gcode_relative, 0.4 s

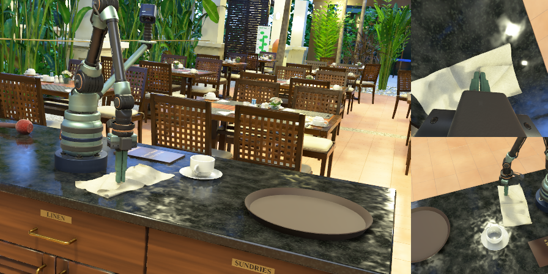R 230 -122 32, -1 0 -100, -63 -78 0, 2. Camera 968 -1354 492, -35 91 -21, 92 37 8

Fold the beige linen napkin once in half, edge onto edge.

G91 G1 X-3.8 Y-0.9 Z12.1 A0.2 B0.3 C-1.6 S4.0
